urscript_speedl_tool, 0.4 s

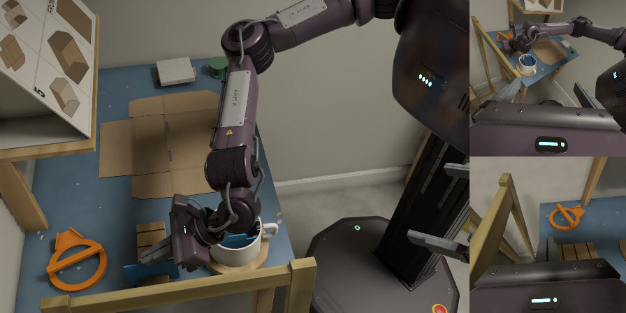R -158 794 434, -82 56 -14, -17 0 99, 1. L 289 540 382, -59 53 61, 57 -27 78, 110. Camera 903, 0 76 66, 100 -1 0

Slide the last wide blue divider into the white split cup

speedl(in_tool([0.119, 0.002, -0.083, 0.00, 0.00, 0.00]), a=5) # right
rq_move(255) # right
speedl(in_tool([0.000, 0.000, 0.000, 0.00, 0.00, 0.00]), a=5) # left
rq_move(0) # left
